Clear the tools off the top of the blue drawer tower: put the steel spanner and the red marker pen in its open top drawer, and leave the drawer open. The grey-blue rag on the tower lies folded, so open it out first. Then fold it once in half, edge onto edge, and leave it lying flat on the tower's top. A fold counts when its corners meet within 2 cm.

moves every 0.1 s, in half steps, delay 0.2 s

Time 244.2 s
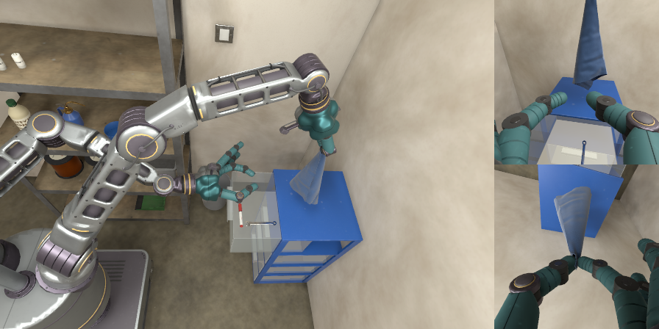C553 R592679405544589510474502597000t500487733i537625732m500513735r463625732e451632362 L534740404597510521521500402036t500533732i537336707m500469735r463335706e347702418

hold
hold
hold
hold
hold
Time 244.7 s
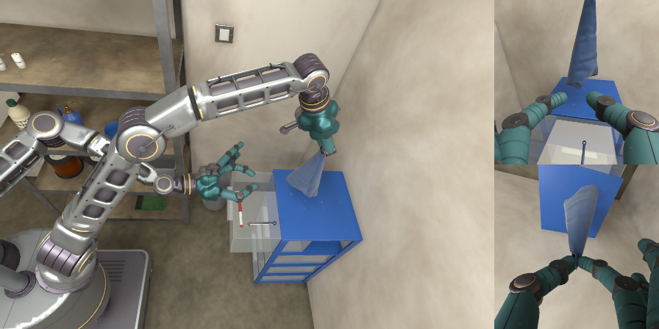C553 R592679405544589510474502597000t500487733i537625732m500514735r463625732e451632362 L534740404597510521521500402036t500533732i537336707m500469735r463335706e347702418

hold
hold
hold
hold
hold
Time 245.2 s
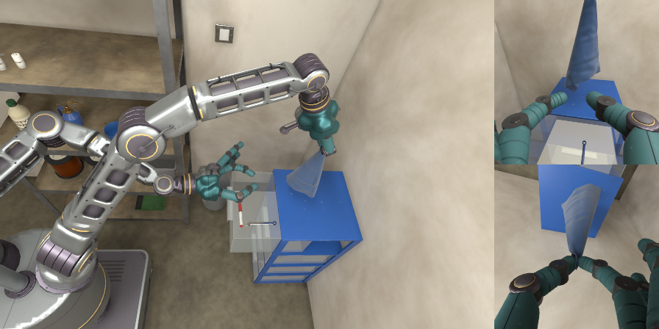C553 R592679405544589510474502597000t500487733i537625732m500514736r463625732e451632362 L534740404597510521521500402036t500533732i537336707m500469735r463335706e347702418

hold
hold
hold
hold
Rt500516493
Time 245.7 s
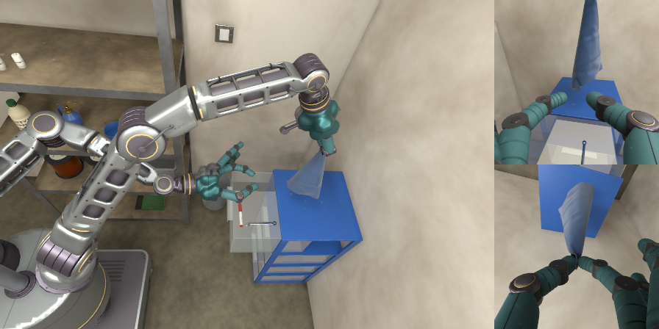C553 R592679405544589510474502597000t500487733i537625732m500514736r463625732e451632362 L534740404597510521521500402036t500533732i537336707m500469735r463335706e347702418

hold
hold
hold
hold
hold
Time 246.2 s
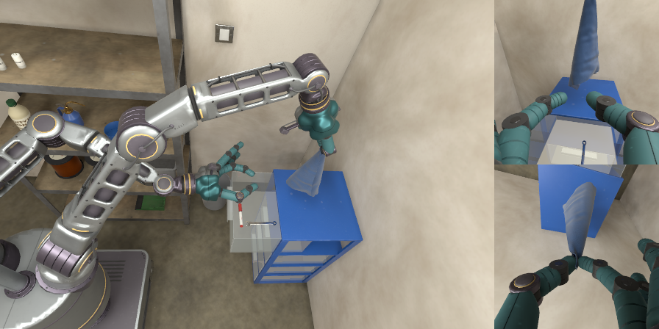C553 R592679405544589510474502597000t500487733i537625732m500514736r463625732e451632362 L534740404597510521521500402036t500533732i537336707m500469735r463335706e347702418

hold
hold
hold
hold
hold
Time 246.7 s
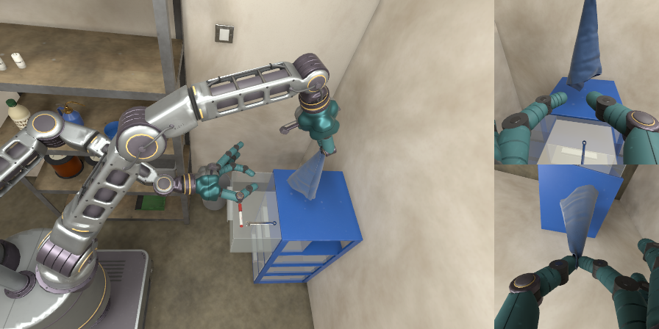C553 R592679405544589510474502597000t500487733i537625732m500514736r463625732e451632362 L534740404597510521521500402036t500533732i537336707m500469735r463335706e347702418

hold
hold
hold
hold
hold
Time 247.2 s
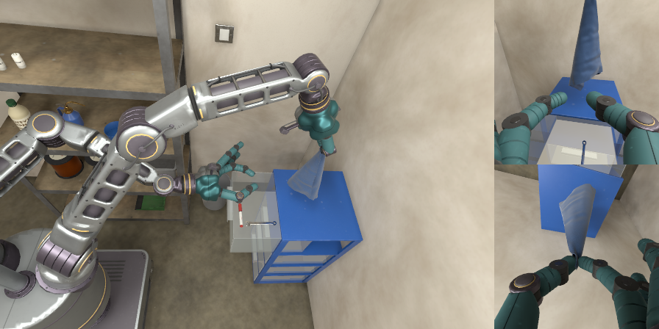C553 R592679405544589510474502597000t500487733i537625732m500514736r463625732e451632362 L534740404597510521521500402036t500533732i537336707m500469735r463335706e347702418

hold
hold
hold
hold
hold
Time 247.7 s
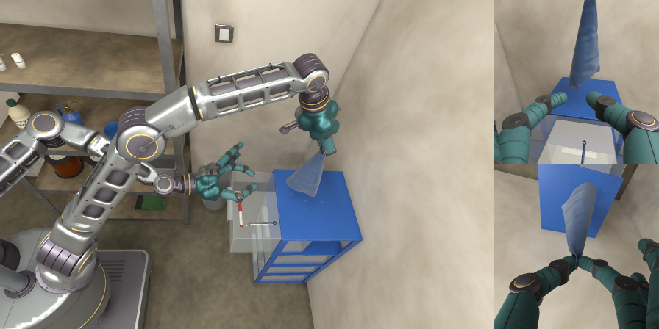C553 R592679405544589510474502597000t500487733i537625732m500514736r463625732e451632362 L534740404597510521521500402036t500533732i537336707m500469735r463335706e347702418

hold
hold
hold
hold
hold
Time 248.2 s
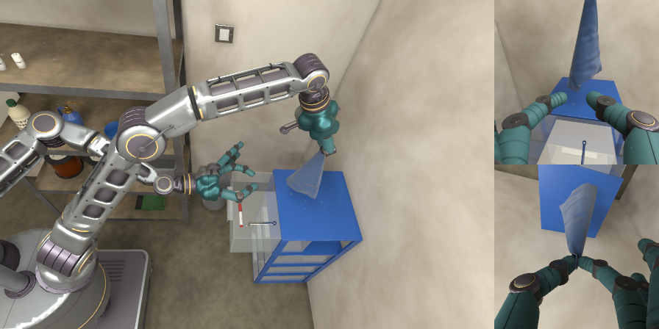C553 R592679405544589510474502597000t500487733i537625732m500514736r463625732e451632362 L534740404597510521521500402036t500533732i537336707m500469735r463335706e347702418

hold
hold
hold
hold
hold
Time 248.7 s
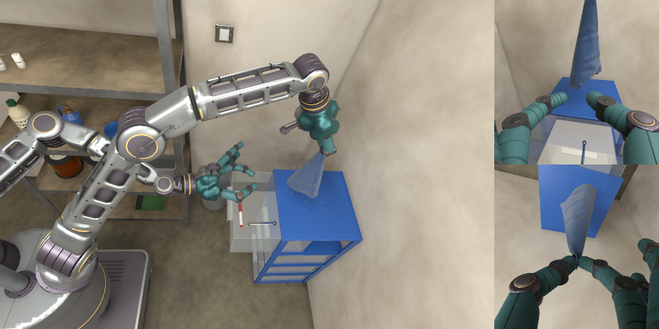C553 R592679405544589510474502597000t500487733i537625732m500514736r463625732e451632362 L534740404597510521521500402036t500533732i537336707m500469735r463335706e347702418

hold
hold
hold
hold
hold
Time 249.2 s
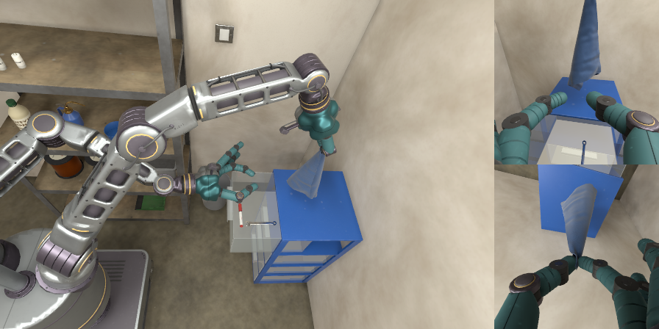C553 R592679405544589510474502597000t500487733i537625732m500514736r463625732e451632362 L534740404597510521521500402036t500533732i537336707m500469735r463335706e347702418

hold
hold
hold
hold
hold
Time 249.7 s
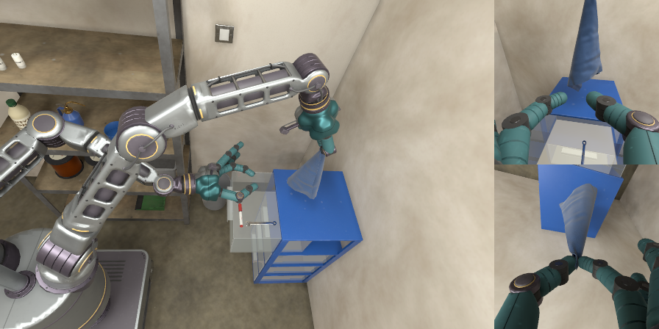C553 R592679405544589510474502597000t500487733i537625732m500514736r463625732e451632362 L534740404597510521521500402036t500533732i537336707m500469735r463335706e347702418

hold
hold
hold
hold
hold
hold
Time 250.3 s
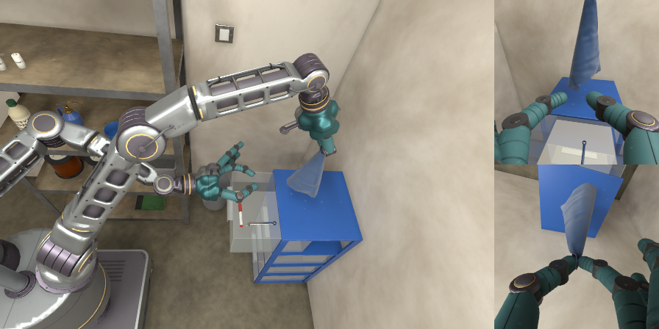C553 R592679405544589510474502597000t500487733i537625732m500514736r463625732e451632362 L534740404597510521521500402036t500533732i537336707m500469735r463335706e347702418

hold
hold
hold
hold
hold
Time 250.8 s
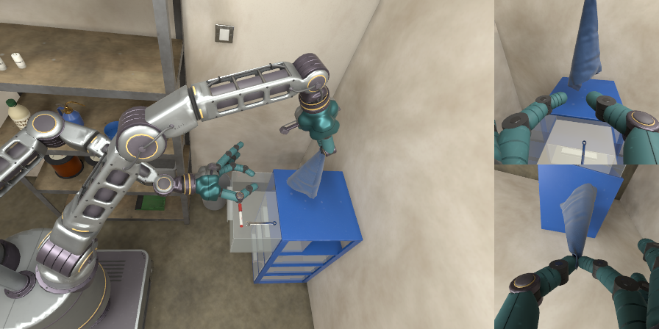C553 R592679405544589510474502597000t500487733i537625732m500514736r463625732e451632362 L534740404597510521521500402036t500533732i537336707m500469735r463335706e347702418

hold
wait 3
R495496496501502498500 Lm500501500
R495492496508514501500 L501500498501500498500t500499500
R495488496516528503500 L505502498502500494500
R495488496520536504500 L508504497501500492500
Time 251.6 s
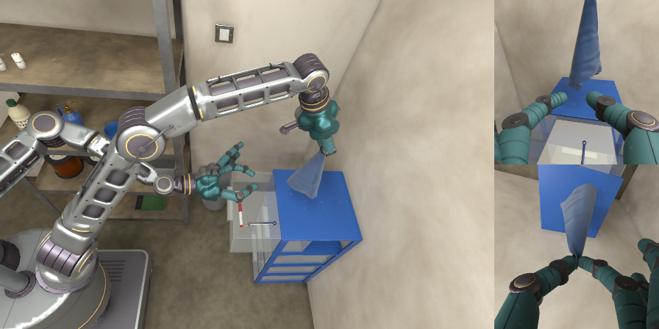C553 R592679405545589510475502597000t500487733i537625732m500514736r463625732e450632362 L534741404597510521521500402036t500533732i537336707m500469735r463335706e347702418

R494490498522538505500 L508504497502498490500
R494488498522538505500 L506504496502498490500
R495488496520536504500 L508504492501500492500
R493488497520534504500 L507502494501500492500
R493490497522536505500 L506504496502500490500e509558499
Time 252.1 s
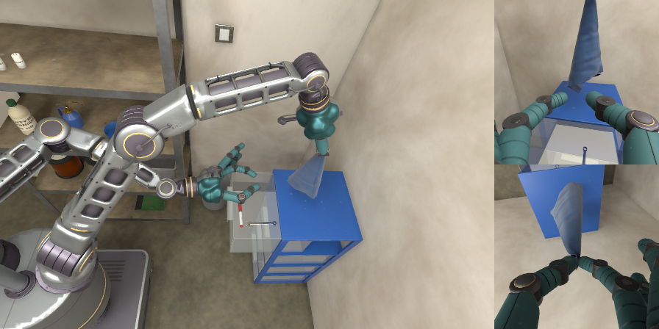C553 R592677405545589512511482598000t500487733i537625732m500514736r463625732e450631362 L537742404597503522522500402034t500532732i537336707m500470735r463335706e350712418

R493488495522536505500 L508506497502500490500
R495490496520534504500 L508506497502500490500
R495488496520534504500 L508502497502500490500
R493488497520534504500 L506504496503500493500
R493488495520536504500 L506504496503500493500
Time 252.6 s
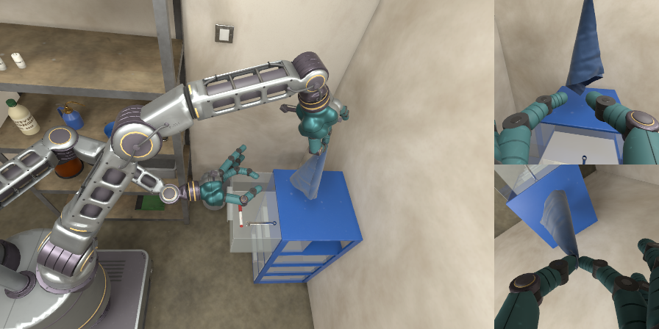C553 R591675405546588513541466585000t500487733i537625732m500514736r463625732e448631362 L540744404597497522522500402034t500532732i537336707m500470735r463335706e351722418

R495490496520536504500e503506519 L506504496501500492500
R494490498522536505500 L508504497502500490500
R494490498520534504500 L508502497502500490500
R493488495520534504500 L506504496501500492500
R493488495520536504500 L506504496501500492500e519530486
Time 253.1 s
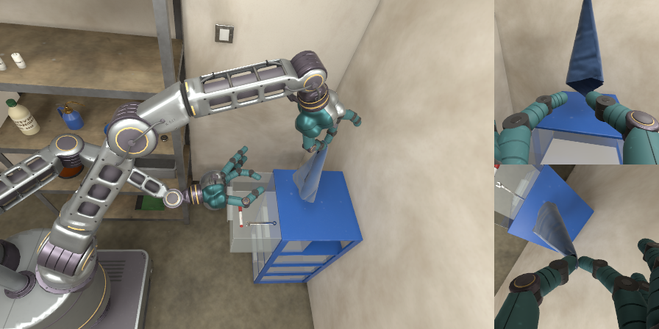C553 R591673405547587514568454557000t500487733i537625732m500514736r463625732e446630364 L542746404597489522522501402034t500532732i537336707m500470735r463335706e354731416

R493488497522536505500 L506504496502500490500e519520486
R494488498522536505500 L508506497501500492500
R495488496520536504500 L508504497501500492500e522514483
R494490498520534504500 L509502495501500492500e528508481
R494490498520534504500 L507502494501498492500e523510482
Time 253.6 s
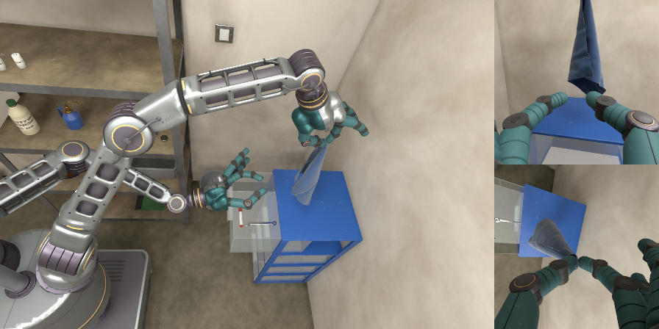C553 R590671405549586515584449520000t500487733i537625732m500514736r463625732e444630365 L545748403596482522522500402034t500532732i537336707m500470735r463335706e357738414

R493490497520534504500 L506506496502498494500e525510482
R494490498512520503500 L503500497502500496500e515504489
L499498497501500498500e509504493
hold
R497496497500500500500
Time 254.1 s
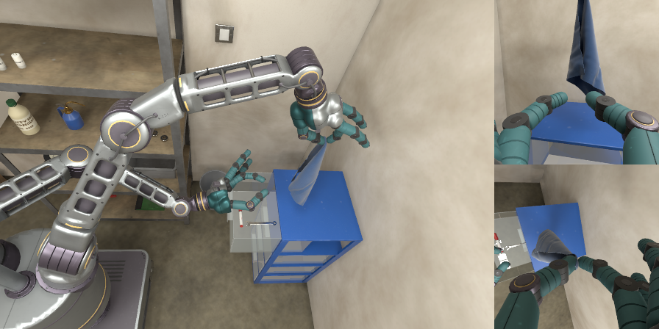C553 R590670405550586514587452486000t500487733i537625732m500514736r463625732e443630367 L547749403595476521522501402034t500532732i537336707m500470735r463335706e361739411

R495496496
hold
hold
hold
L499496497
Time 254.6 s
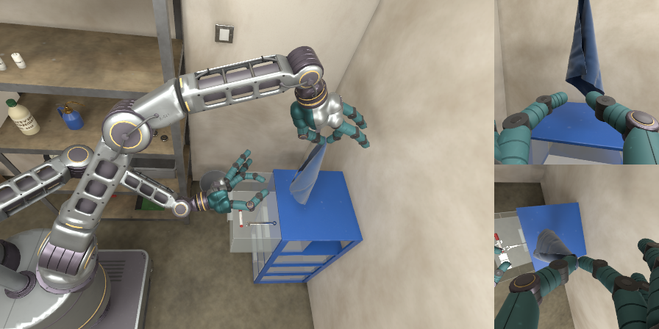C553 R590670405549586514587452486000t500487733i537625732m500514736r463625732e443630367 L547749403594475522522500403034t500532732i537336707m500470735r463335706e361739411

hold
hold
L498496499
R497496497501502498500
hold
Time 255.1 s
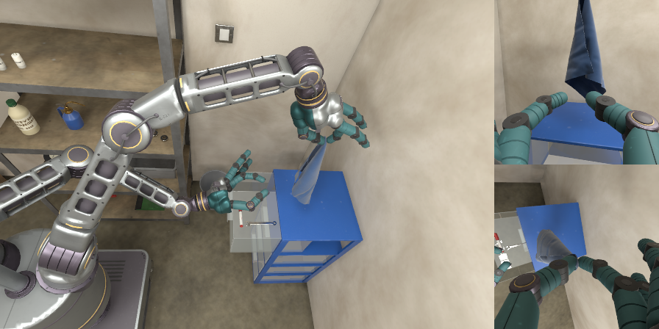C553 R590670405549586514587452486000t500487733i537625732m500514736r463625732e443630367 L547750403595476522522500403034t500532732i537336707m500470735r463335706e361739411

hold
hold
hold
hold
hold
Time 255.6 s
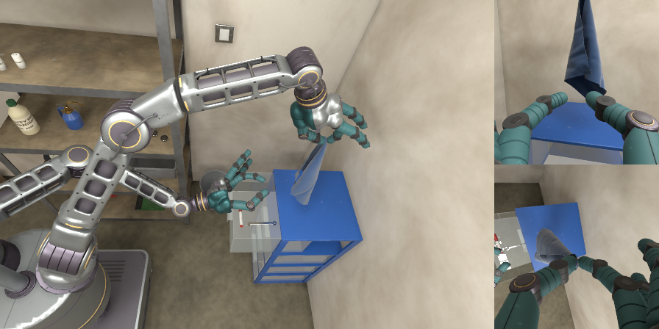C553 R590670405550585514586452485000t500487733i537625732m500514736r463625732e443630367 L547750403595476522522500403034t500532732i537336707m500470735r463335706e361739411

hold
hold
hold
hold
hold
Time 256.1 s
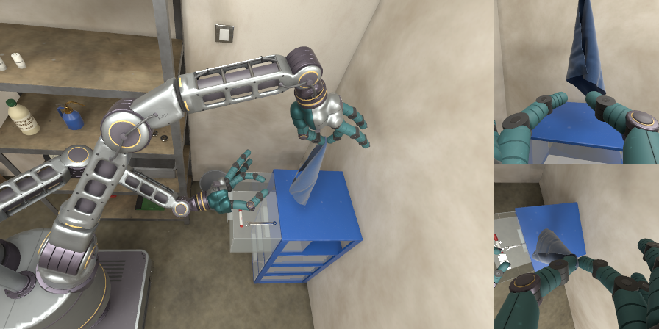C553 R590670405550585514586452485000t500487733i537625732m500514736r463625732e443630367 L547750403595476522522500403034t500532732i537336707m500470735r463335706e361739411

hold
hold
hold
hold
hold
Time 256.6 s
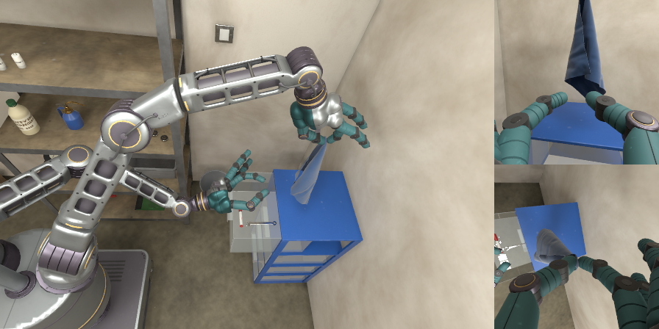C553 R590670405550585514586452485000t500487733i537625732m500514736r463625732e443630367 L547750403595476522522500403034t500532732i537336707m500470735r463335706e361739411

hold
hold
R491490496 L499490497513494501500t500503500m500497500
R488486497 L502484496527488503500
R486482496 L504480495533486503500
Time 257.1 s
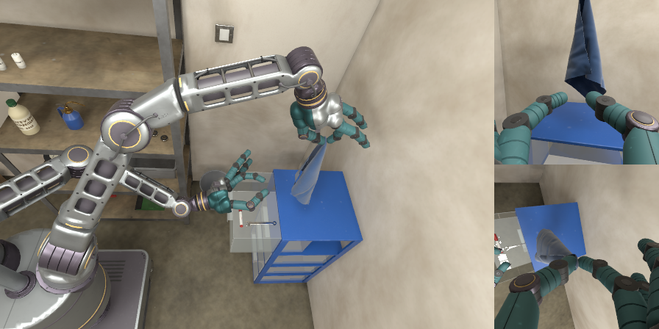C553 R590669405550585514586452485000t500487733i537625732m500514736r463625732e442629366 L547749403594475522524504403035t500533732i537336707m500470735r463335706e362738410

R486484496 L504480495532486503500
R486486496 L503480497532484503500
R488486497 L504480495532484503500
R488484497 L505482498532484503500
R486484496 L505482498532484503500
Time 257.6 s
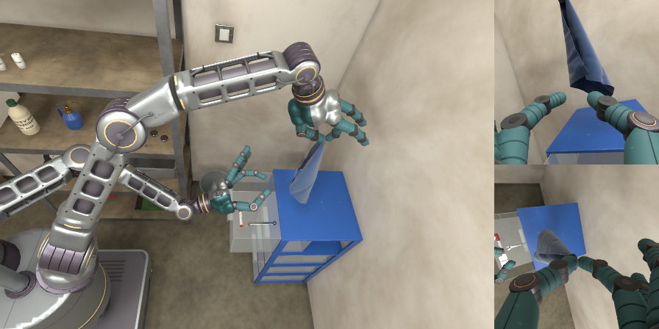C553 R588667405550585514586452485000t500487733i537625732m500514736r463625732e441628366 L549745403592470526535531412040t500535732i537336707m500467735r463335706e366733407

R486486496 L503482497532484503500
R486486496 L502482496532486503500
R487484495 L503484497529486504500
R486484496 L505482498529484504500
R486484496 L503482497532484503500
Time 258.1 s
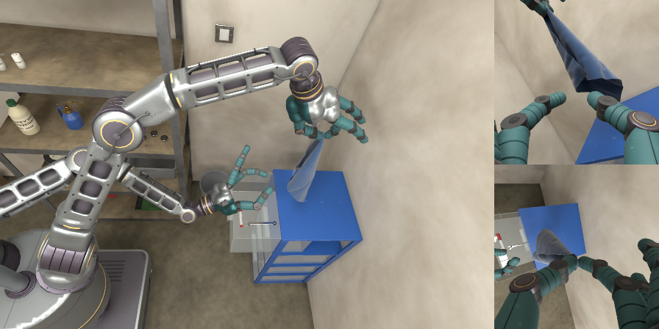C553 R585664405550585514586451485000t500487733i537625732m500514736r463625732e439627365 L550742403589464528545557431040t500535732i537336707m500467735r463335706e372728402

R486486496 L504482495532486503500
R486486496 L503482499529484504500
R486486496 L503482497529484504500
R487484495 L503482499532484503500
R486484496 L503482497532486503500
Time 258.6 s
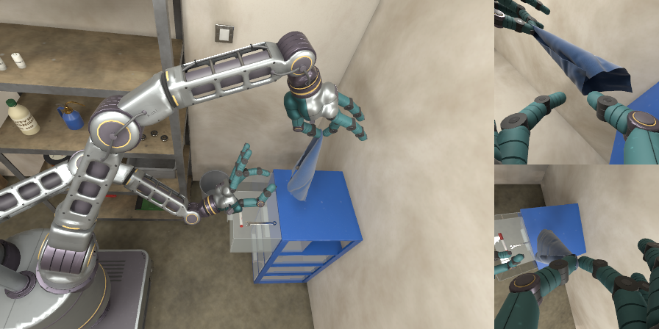C553 R583661405550585514586452485000t500487733i537625732m500514736r463625732e438626364 L552738403586458528551575458040t500535732i537336707m500467735r463335706e378725397

R488486497 L503482497530486502500
R486486496 L503482497530486502500
R486486496 L503484499531484504500
R486484496 L503482499531484504500
R486484496 L503482497530486502500
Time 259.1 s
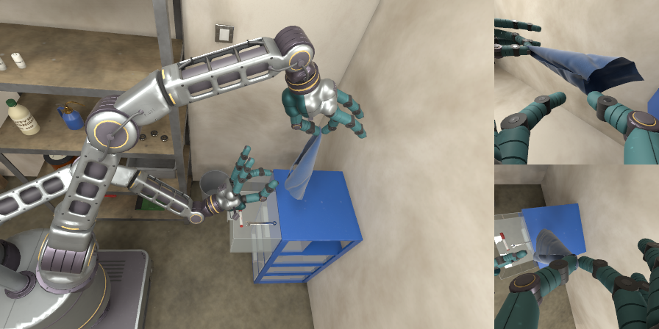C553 R581658404550585514586452485000t500487733i537625732m500514736r463625732e437625363 L553734403583451526553584489040t500535732i537336707m500467735r463335706e382723392

R487486495 L503484497527486503500
Re508506512 L501488498516490503500
hold
L496496498500500500500
R494496498
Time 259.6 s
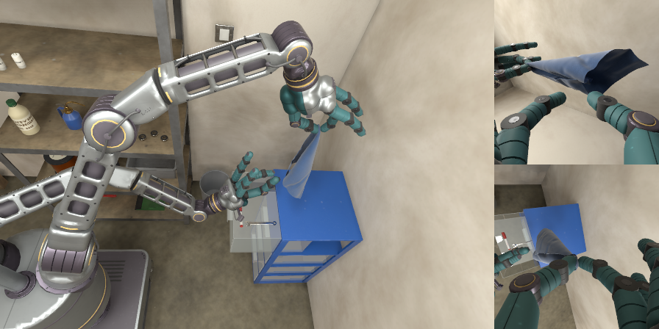C553 R579655404550585514586452485000t500487733i537625732m500514736r463625732e436624363 L554730403582447523550585515040t500535732i537336707m500467735r463335706e386721387

hold
hold
hold
hold
hold
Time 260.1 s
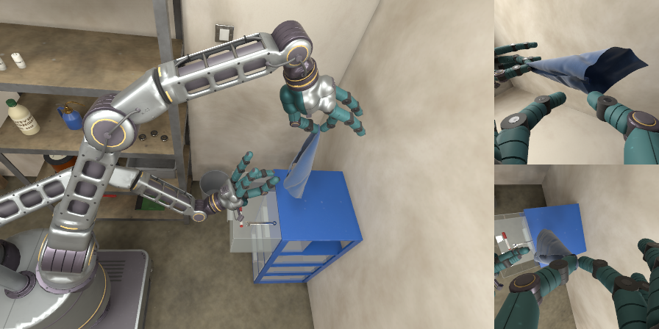C553 R579655404550585514586452485000t500487733i537625732m500514736r463625732e436624363 L554731403582447523551585515040t500535732i537336707m500467735r463335706e386721388

hold
hold
hold
hold
hold
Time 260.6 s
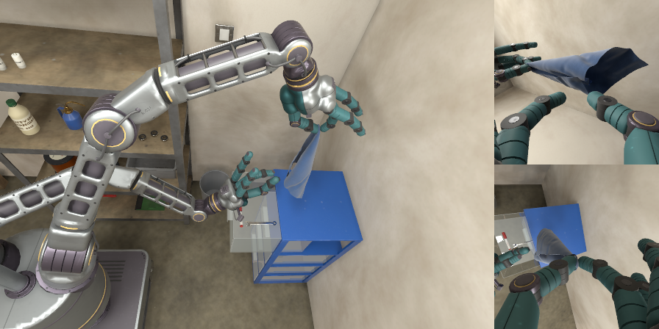C553 R579655404550585514586452485000t500487733i537625732m500514736r463625732e436624363 L554731403582447523551585515040t500535732i537336707m500467735r463335706e386721388

hold
hold
hold
hold
hold
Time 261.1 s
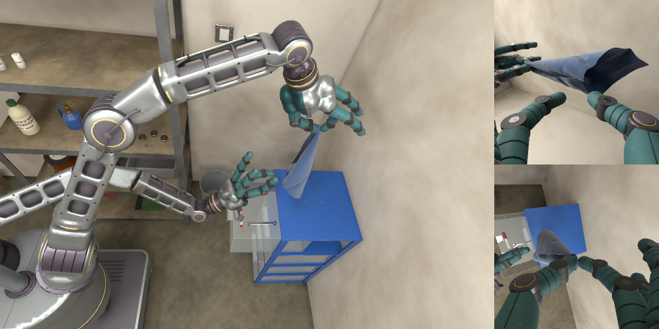C553 R579656404550585514586452485000t500487733i537625732m500514736r463625732e436624363 L554731403582447523551585515040t500535732i537336707m500467735r463335706e386721388

hold
hold
hold
hold
hold
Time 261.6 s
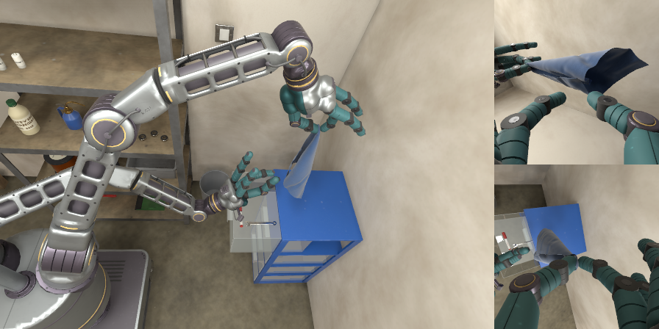C553 R579656404550585514586452485000t500487733i537625732m500514736r463625732e436624363 L554731403582447523551585515040t500535732i537336707m500467735r463335706e386721388

hold
hold
hold
hold
hold
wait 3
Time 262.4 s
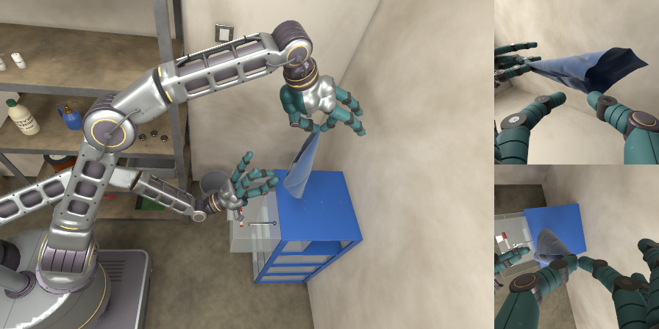C553 R579656404550585514586452485000t500487733i537625732m500514736r463625732e436624363 L554731403582447523551585515040t500535732i537336707m500467735r463335706e386721388

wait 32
L517492507
L534488517
L542486518
L540486517
L535482515
L531480513
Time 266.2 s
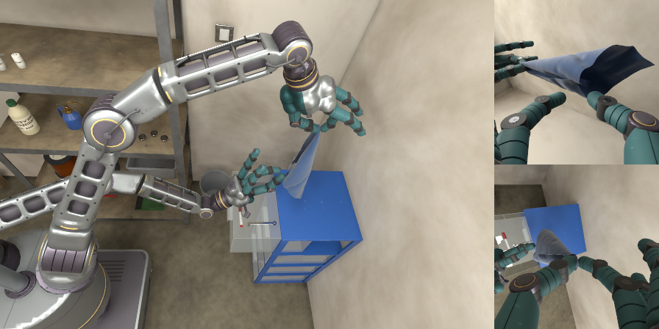C553 R579656404550585514586452485000t500487733i537625732m500514736r463625732e436624363 L563729407581446522552584515040t500535732i537336707m500467735r463335706e391727380

L518476508
L507474503
L498470499
L497468497
L497468497
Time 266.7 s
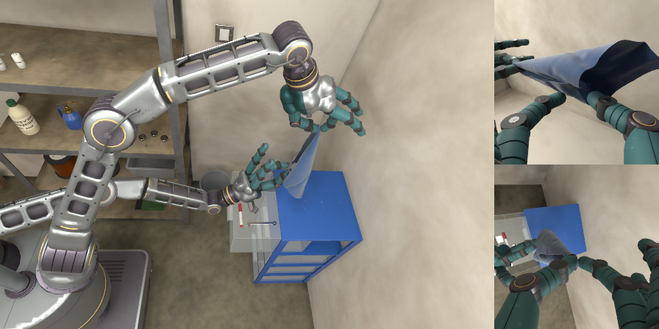C553 R579656404550585514586452485000t500487733i537625732m500514736r463625732e436624363 L568724410582447522551585515040t500535732i537336707m500467735r463335706e394730375

L496468494
L492474492
L489476491
L485482489e493498512
L484486487e493498510
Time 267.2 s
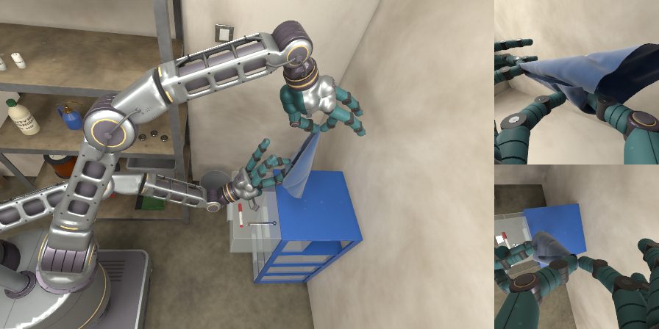C553 R579656404550585514586452485000t500487733i537625732m500514736r463625732e436624363 L568717409582447523551585515040t500535732i537336707m500467735r463335706e393723377

L481486488e497496507
L482488486
L482492486
L484488487
L489490489
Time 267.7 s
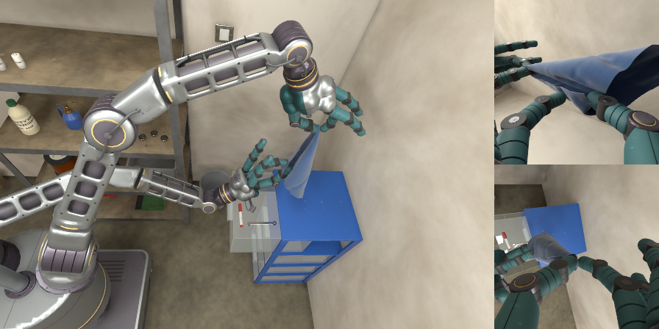C553 R579656404550585514586452485000t500487733i537625732m500514736r463625732e436624363 L564715406582448523550585515040t500535732i537336707m500467735r463335706e389718382

hold
hold
hold
hold
hold
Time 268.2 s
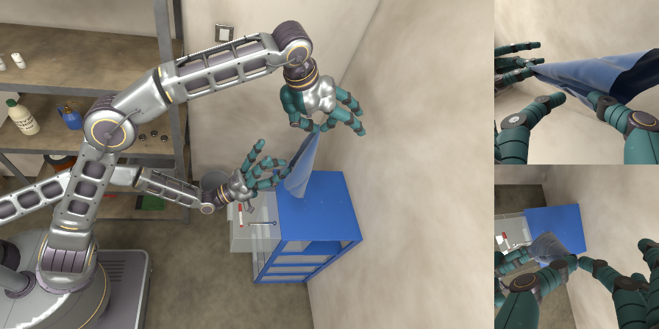C553 R579656404550585514586452485000t500487733i537625732m500514736r463625732e436624363 L563714405582447523550585515040t500535732i537336707m500467735r463335706e388716384

hold
hold
hold
hold
hold
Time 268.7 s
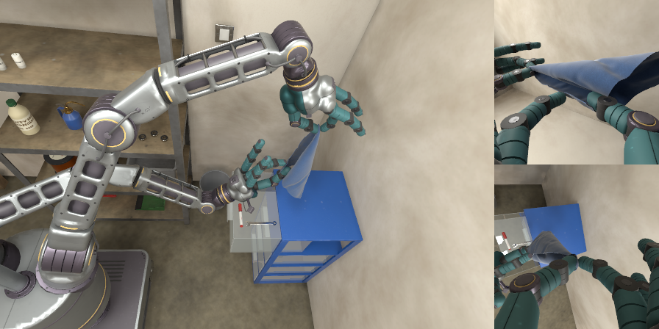C553 R579656404550585514586452485000t500487733i537625732m500514736r463625732e436624363 L562715405582447523551585515040t500535732i537336707m500467735r463335706e388716384

hold
hold
hold
hold
hold
